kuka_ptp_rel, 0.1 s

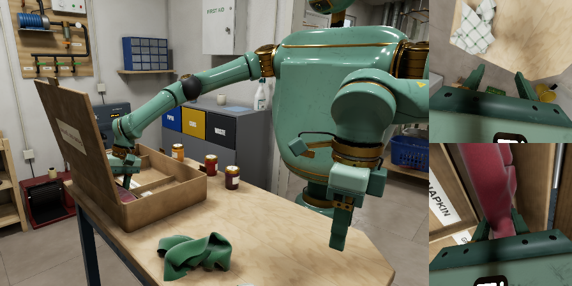R joints 74 36 -90 50 97 -64 -56, 629 -360 31, 28 0 -96, 96 0 28, 44. L joints 85 46 -85 91 118 -107 3, 509 265 173, 0 -1 -100, -97 -25 0, 66. Torso joints 389. Base. Camera 928 405 438, -65 -70 -30, -73 68 1

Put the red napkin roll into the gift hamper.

R: PTP_REL {A1 -0.22, A2 -0.21, A3 0.08, A4 -0.45, A5 -0.02, A6 0.24, A7 -0.34}
R: GRIP(39.3)
